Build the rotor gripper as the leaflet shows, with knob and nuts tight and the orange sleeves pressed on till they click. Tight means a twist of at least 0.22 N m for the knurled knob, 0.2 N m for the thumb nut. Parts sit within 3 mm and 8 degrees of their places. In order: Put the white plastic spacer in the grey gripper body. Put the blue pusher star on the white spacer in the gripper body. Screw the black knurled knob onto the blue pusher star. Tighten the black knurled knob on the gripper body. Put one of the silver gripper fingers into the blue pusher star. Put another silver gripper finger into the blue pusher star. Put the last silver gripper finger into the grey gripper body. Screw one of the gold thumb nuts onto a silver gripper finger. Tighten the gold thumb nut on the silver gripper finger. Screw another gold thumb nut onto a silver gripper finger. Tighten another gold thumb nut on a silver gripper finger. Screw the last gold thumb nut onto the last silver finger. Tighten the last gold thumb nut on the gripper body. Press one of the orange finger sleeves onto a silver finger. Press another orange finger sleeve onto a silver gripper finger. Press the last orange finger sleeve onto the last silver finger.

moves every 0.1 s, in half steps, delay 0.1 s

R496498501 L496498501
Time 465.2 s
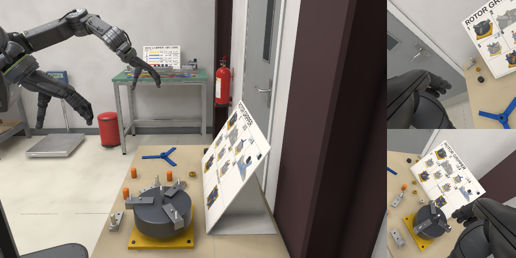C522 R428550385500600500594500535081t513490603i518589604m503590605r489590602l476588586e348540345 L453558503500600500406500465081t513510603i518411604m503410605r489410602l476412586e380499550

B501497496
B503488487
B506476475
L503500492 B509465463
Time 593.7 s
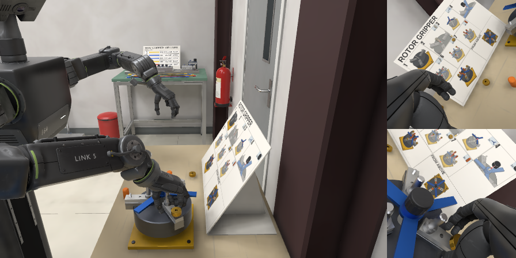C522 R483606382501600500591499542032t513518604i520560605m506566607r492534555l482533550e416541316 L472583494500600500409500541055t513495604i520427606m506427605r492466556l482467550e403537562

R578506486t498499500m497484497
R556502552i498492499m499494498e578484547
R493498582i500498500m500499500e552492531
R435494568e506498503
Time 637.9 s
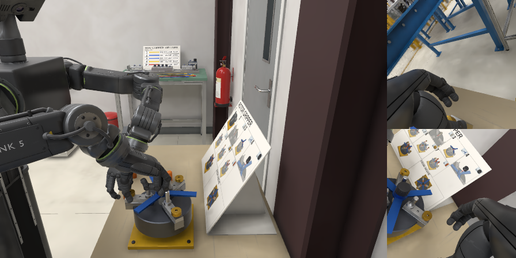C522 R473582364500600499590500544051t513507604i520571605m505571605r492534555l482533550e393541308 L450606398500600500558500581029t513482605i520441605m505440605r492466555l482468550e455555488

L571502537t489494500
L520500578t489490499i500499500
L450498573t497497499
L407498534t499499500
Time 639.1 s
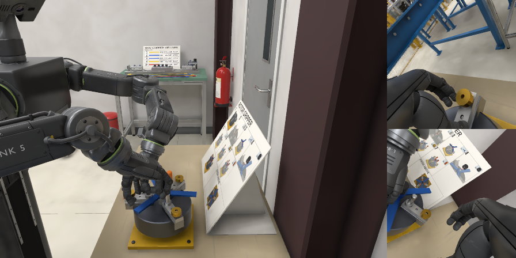C522 R475583362500600500590500543051t513507604i520571605m505571605r492534555l482533550e393541308 L461606399500600500558500582032t513482604i519436606m506440605r492466555l482468550e455556488

L421500476i502515499
L475498430i500506500m501507499
L545500432i500501500m500502500
L587500472i500499500
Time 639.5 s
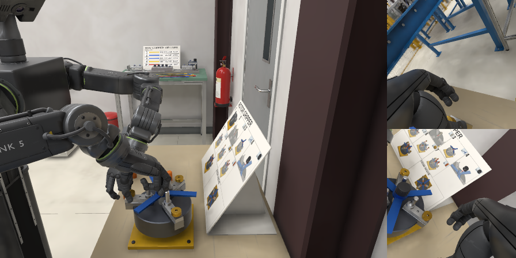C522 R473582364500600499590500544051t513507604i520571605m505571605r492534555l482533550e393541308 L450606400501600500558500581029t512482604i520441605m506439605r492466555l482468550e455555488

L571502537t489494500e501502521
L521502577t489490499i500499500e503496572
L463498563t497497499e503492569
L433498523t500499500e501494527
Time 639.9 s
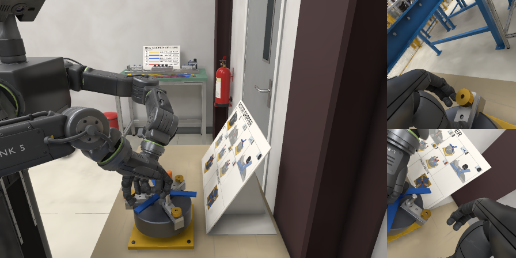C522 R474583363500600500590500543051t513507604i520571605m505571605r492534555l482533550e393541308 L461606397499600500558500581030t514483605i520440605m506440605r492466555l482468550e455556488

L452498493t501501500i502515499m500501500
L489498483
L512500483i500501500
hold
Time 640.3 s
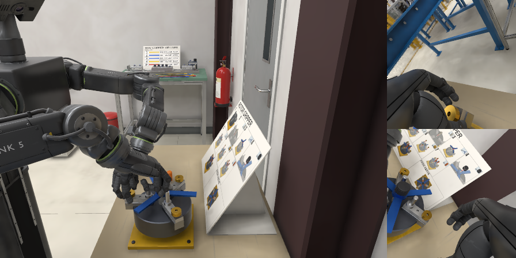C522 R474582364500600500590500544051t513507604i520571605m505571605r492534555l482533550e393541308 L454606401500600500558500582029t512481604i520441605m505439606r492466555l482468550e455555490

hold
Li500499500
hold
L497498503
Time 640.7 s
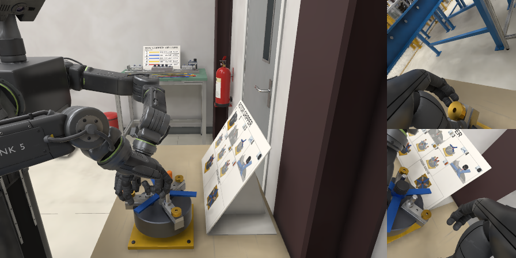C522 R474583363500600500590500543051t513507604i520571605m505571605r492534555l482533550e393541308 L456606399500600500558500581029t513482604i520440605m505440606r492466555l482468550e455555488

hold
L488498487
L470498463
L488498459
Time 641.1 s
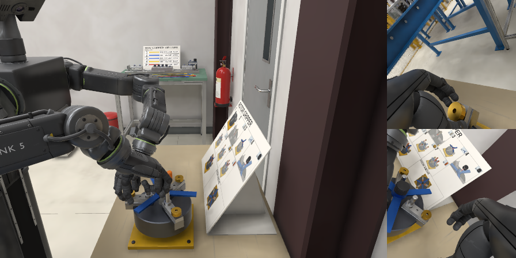C522 R474583363500600500590500543051t513507604i520571605m505571605r492534555l482533550e393541308 L456606399500600500558500581029t513482604i520440605m505440606r492466555l482468550e455555488

L540498475t500493500
L560498517t499485499
L538500569t500486499e503500558
L481500584t500497500e504494585
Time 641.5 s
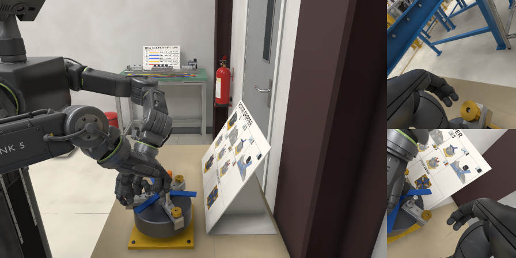C522 R474583363500600500590500543051t513507604i520571605m505571605r492534555l482533550e393541308 L459606394500600500558500581031t513483605i520440605m505440606r492466555l482468550e454556482

L424498556t500501500e502490565
L414500503i501512499
L447500445i500509499m502509498
L511500422i500502500
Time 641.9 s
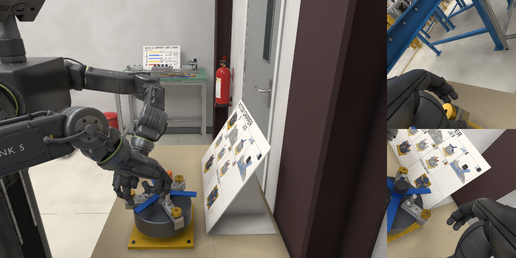C522 R474583363500600500590500543051t513507604i520571605m505571605r492534555l482533550e393541308 L452606403501600500558500582030t513481604i520438605m505437606r492466555l482468550e455555493

L573500446
L583500506i500499500e499504487
L554500565t486495501e503498552
L486500580t491494499
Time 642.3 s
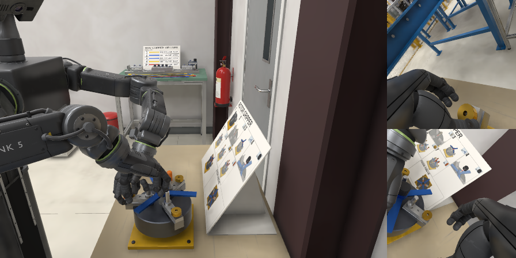C522 R474583363500600500590500544051t513507604i520571605m505571605r492534555l482533550e393541308 L459606395500600500558500582033t520486605i520440605m505440605r492466555l482468550e454556483

L423498555t497498500
L409498504t498500500i501512499
L443498447i500511499e500498439
L511498425i500503500
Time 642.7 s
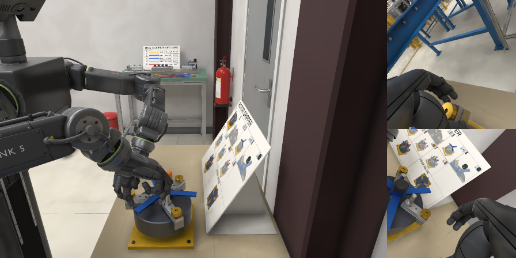C522 R474583362500600500590500543051t513507604i520571605m505571605r492534555l482533550e393541308 L454607403500600500558500582034t512481604i520436605m504434606r492466555l482468550e455556493

L573502446i501500500
L585502505
L554500565t485495500
L486500580t492494499e503498584
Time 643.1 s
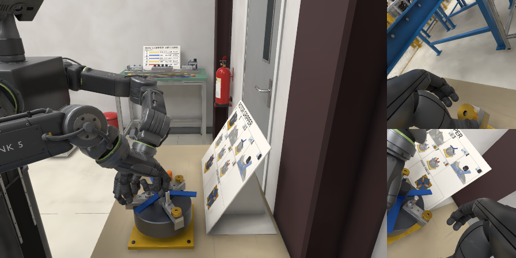C522 R474583363500600500590500544051t513507604i520571605m505571605r492534555l482533550e393541308 L459606395500600500558500582033t519486605i520441605m505440605r492466555l482468550e454556483

L423498555t498498499e501490568
L409498504t499500500i501512499e501492510
L442498448i500511500e500498442
L509498425i500502500e498504411
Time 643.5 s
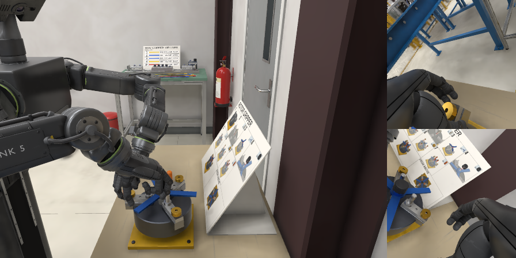C522 R474583363500600500590500543051t513507604i520571605m505571605r492534555l482533550e393541308 L452606402500600500558500582031t512481604i520438605m504437606r492466555l482468550e455555493

L573502446e494510428
L585502505i500499500e499506484
L554500565t486495501
L486500580t490494499
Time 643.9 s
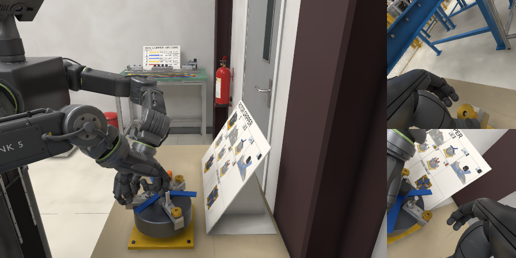C522 R474583363500600500590500544051t513507604i520571605m505571605r492534555l482533550e393541309 L459606395500600500558500582034t520486605i520441605m505440605r492466555l482468550e454556483

L423496555t497498500
L408498505i501512499
L435498449i501514499m503504499e500498439
L507496427i500503500m502503500e498500411
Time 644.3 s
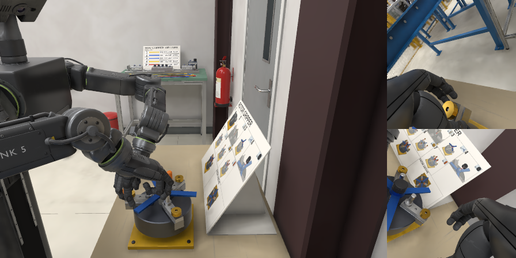C522 R475583362500600500590500543051t513507604i520571605m505571605r492534555l482533550e393541308 L455607402500600500557500582035t512481604i520435606m503434606r492466555l482468550e455556493

L573500446i501499500m501501500e496504424
L586502503
L555500563t485495500i500499500
L494502575t490494499
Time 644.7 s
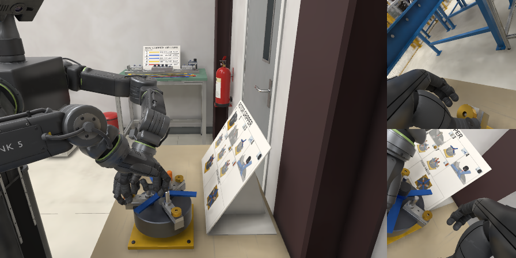C522 R474583363500600500590500544051t513507604i520571605m505571605r492534555l482533550e393541309 L458606395500600500558500582034t520486605i520440605m506440605r492466555l482468550e454556483

L443498541t497498499
L435498504t499500500i502510499e501494504
L462498487i501515499m501498500
L498496483500484500500i501506499m501503499
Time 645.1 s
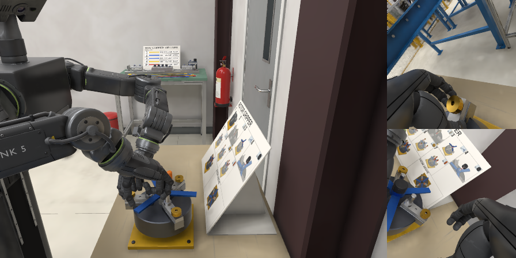C522 R475583362500600500590500543051t513507604i520571605m505571605r492534555l482533550e393541308 L456607401500600500558500582032t512481604i519436606m504437606r492466555l482468550e455557491

L512500483500450500500i501500500m501501500
L510502490500420500500m501500500
L503502497500404500500
L497496500497420500500e504448518
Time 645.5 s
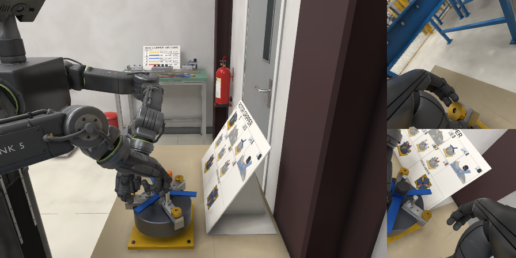C522 R474583363500600500590500544051t513507604i520571605m505571605r492534555l482533550e393541308 L456607399501600501542499591029t512482605i520441605m505440605r492466555l482468550e455554492

L494496500496452501500
L494496500
hold
hold
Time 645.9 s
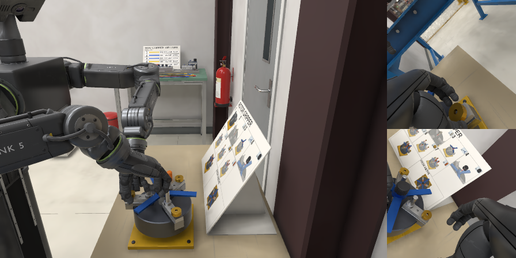C522 R474583363500600500590500543051t513507604i520571605m505571605r492534555l482533550e393541308 L456607398500600500500500600030t512482605i520440605m506440605r492466555l482468550e456547494

hold
Li500504500m500505500
hold
Li500504500m500505500
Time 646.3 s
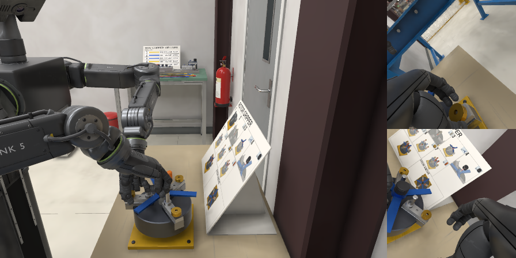C522 R474583363500600500590500543051t513507604i520571605m505571605r492534555l482533550e393541308 L456607398500600500500500600029t512482605i520441605m506441605r492466555l482468550e456547494

Li500504500m500505500
Li500504500m500505500
Li500504500m500505500
Li500505500m499500500
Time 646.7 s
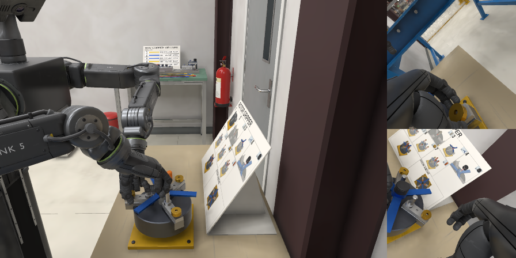C522 R474583363500600500590500543051t513507604i520571605m505571605r492534555l482533550e393541308 L456607398500600500500500600023t512482605i520446605m506447605r492466555l482468550e456547494

Lt501490498i499503499m499504498
Lt503472491i498511496m499512494r500500498l500499499
Lt504465486i497515494m499516492l501500498
L499498501500506500500i497515493r500500498l501500498
L497498500501520499500t504467486i497517493m500516492r500500498l501500498
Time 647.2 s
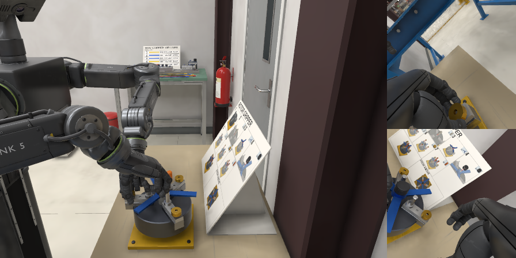C522 R474583363500600500590500543051t513507604i520571605m505571605r492534555l482533550e393541308 L456607398500600500500500600018t512479604i520448605m504450605r492466553l482467548e456547494

L497498500500532500500t504465484i497518492m501517491r500500498l501500498
L496498501500538500500t504461481i497520491m499519490r500500498l500500498
L494498503500540500500t504457477i497522490m498520489r500500498l500500498
L496498501500540500500t504456475i497524488m500520488r499500498l500500498
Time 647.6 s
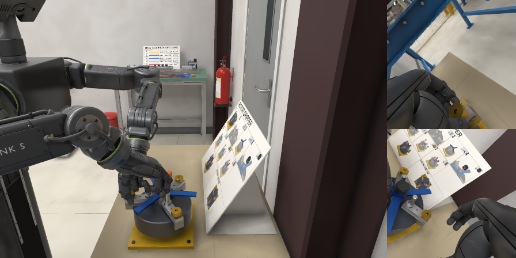C522 R474583363500600500590500543051t513507604i520571605m505571605r492534555l482533550e393541308 L456607398500600500519500598017t515479604i519448605m504451605r492466551l483467546e456549494

L496498501500540500500t500462482i498521491m500517491r499500498
L494498503499540499500t498464483i498520491m500515492r500500498l500499498
L491498503499540499500t498460479i495521490m500517490r500499498
L491498503500540500500t499456475i492522489m499519488e498512477
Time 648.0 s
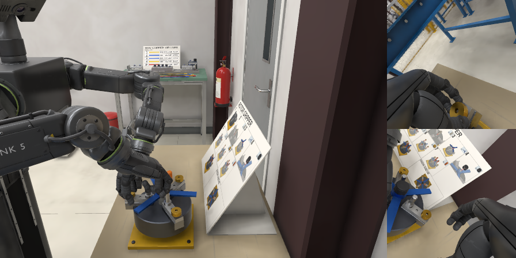C522 R474583363500600500590500543051t513507604i520571605m505571605r492534555l482533550e393541308 L456607398500600500542500591016t517479604i524449605m505451605r492466548l482467544e455553491

L491498503500536500500l500499500
L493498501500526500500r500499499l500499500
L493498501500520500500t498457476
L494498503500516500500
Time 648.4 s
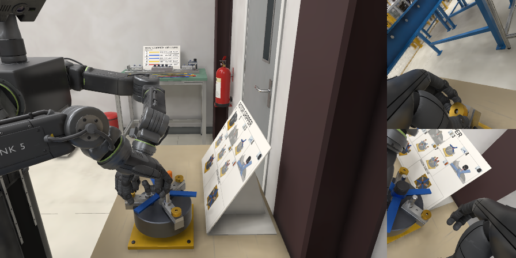C522 R474583363500600500590500543051t513507604i520571605m505571605r492534555l482533550e393541308 L456607398500600500558500581016t518479604i521449605m504452604r492465547l482465543e455555488

L493498504500514500500
L493498504500514500500t496457475m499518489r500499500
L494498503500514500500
L494498503500514500500
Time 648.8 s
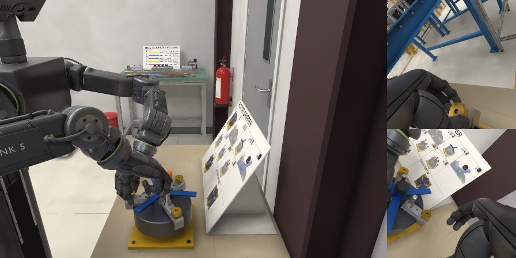C522 R474583363500600500590500543051t513507604i520571605m505571605r492534555l482533550e393541308 L456607398500600500564500577016t518479604i521449605m504452605r492464547l482465543e455556486

L493498504500514500500
L493498504500514500500t495457475
L493498504500514500500
L497498503500498500500
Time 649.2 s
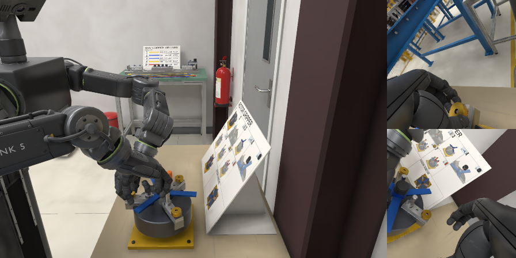C522 R474583363500600500590500543051t513507604i520571605m505571605r492534555l482533550e393541308 L456607398500600499571500571016t518479604i521449605m505452605r492464547l482465543e454557484

Lt494457475
hold
hold
hold
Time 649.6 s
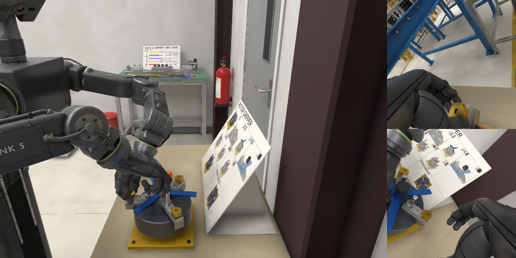C522 R474583363500600500590500543051t513507604i520571605m505571605r492534555l482533550e393541308 L456607398500600499569501572016t517479604i521449605m505451605r492464547l482465543e454557484

L497496503t496466485i496516493m499513493
L497494503t497490498i499505499m500504499
Lt500501500i500499500m500499500
Lt500501500i500499500
Lt499501499i500499499m500498499
Lt499501499i500498499m500498499
